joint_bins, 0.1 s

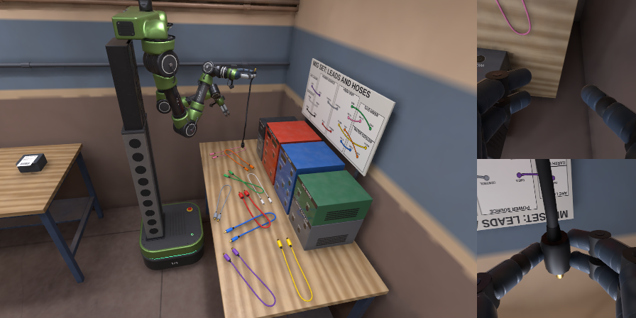R joints -37 10 140 -70 -84 -65, 557 -73 660, 99 13 -10, -13 99 0, 19, tips 0 -18 145, 12 17 145, -12 18 145. L joints 1 -11 120 -40 -82 -85, 490 301 271, 47 0 -88, 0 100 0, 45, tips 0 32 146, 12 -31 146, -12 -31 146. Torso joints 806. Base. Camera 139 -1440 1061, 21 80 -56, 97 -23 4

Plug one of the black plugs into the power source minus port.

129 128 128 129 128 128 8 128 128 128 128 128 128 128 128 128 128 128 128 128 128 128 92 128 128 128 128 128 128 128 128 128 128 132 140 126
